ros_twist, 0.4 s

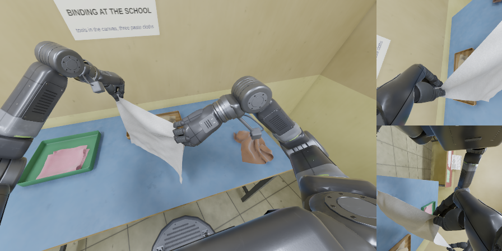R 319 -75 355, 56 43 -71, -61 79 0, 0, tips 14 39 125, 21 53 126, 4 53 127, -12 47 121, -27 49 110. L 589 137 362, 25 19 -95, -61 79 0, 0, tips 16 -44 125, 22 -55 127, 4 -49 126, -13 -47 122, -28 -49 109. Base. Camera 70 -23 673, 66 -19 -73, -27 -96 0

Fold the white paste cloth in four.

right_twist: {linear: {x: 0.000, y: 0.000, z: 0.000}, angular: {x: 0.00, y: -0.01, z: 0.01}}
right_gripper: {position: 0.000}
right_thumb: {thumb_x: 0.000, thumb_y: 0.000, thumb_z: 0.000}
right_index: {index_x: 0.000, index_y: 0.000, index_z: 0.000}
right_middle: {middle_x: 0.000, middle_y: 0.000, middle_z: 0.000}
right_ring: {ring_x: 0.000, ring_y: 0.000, ring_z: 0.000}
right_little: {little_x: 0.000, little_y: 0.000, little_z: 0.000}
left_twist: {linear: {x: 0.000, y: 0.000, z: 0.000}, angular: {x: 0.00, y: 0.00, z: 0.00}}
left_gripper: {position: 0.000}
left_thumb: {thumb_x: 0.000, thumb_y: 0.000, thumb_z: 0.000}
left_index: {index_x: 0.000, index_y: 0.000, index_z: 0.000}
left_middle: {middle_x: 0.000, middle_y: 0.000, middle_z: 0.000}
left_ring: {ring_x: 0.000, ring_y: 0.000, ring_z: 0.000}
left_little: {little_x: 0.000, little_y: 0.000, little_z: 0.000}
cmd_vel: {linear: {x: 0.000, y: 0.000}, angular: {z: 0.000}}
